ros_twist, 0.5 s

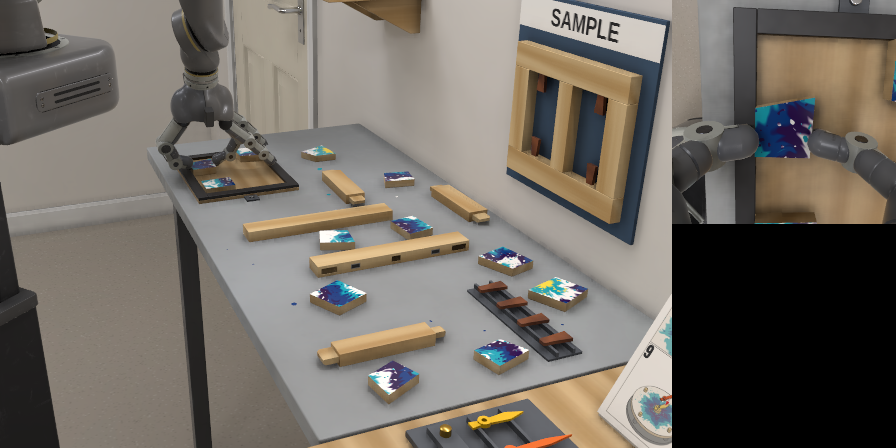R 577 131 843, 17 19 -97, 77 -64 1, 36, tips 0 -31 158, 30 126 155, 0 28 160, -30 125 156. Base. Camera -577 -792 1355, 80 44 -40, 48 -88 0

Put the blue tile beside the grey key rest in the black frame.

twist: {linear: {x: 0.000, y: 0.000, z: 0.000}, angular: {x: 0.00, y: 0.00, z: 0.00}}
gripper: {position: 0.041}
thumb: {thumb_x: 0.000, thumb_y: -0.028, thumb_z: 0.011}
index: {index_x: 0.000, index_y: -0.001, index_z: -0.001}
middle: {middle_x: 0.000, middle_y: 0.043, middle_z: 0.017}
ring: {ring_x: 0.000, ring_y: 0.000, ring_z: 0.000}
cmd_vel: {linear: {x: 0.000, y: 0.000}, angular: {z: 0.000}}
